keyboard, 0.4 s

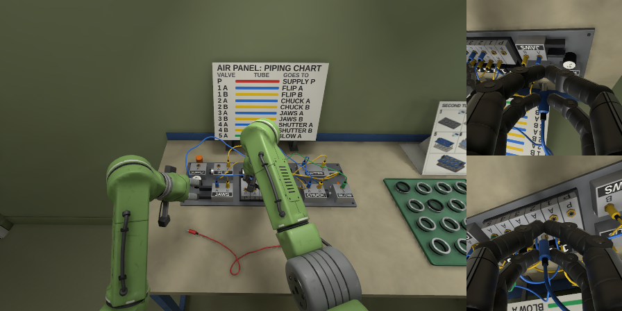R 86 596 462, 9 97 24, -94 0 34, 0, tips 18 -6 146, 18 6 146, -18 11 147, -18 -12 146. L -126 538 384, 24 83 51, -97 16 19, 0, tips 18 7 146, 18 -6 146, -18 -11 147, -18 11 146. Base. Head 0 46. Camera 746, 0 72 70, 100 0 0

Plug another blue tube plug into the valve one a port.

L> a4 f16 k6 e4 j9
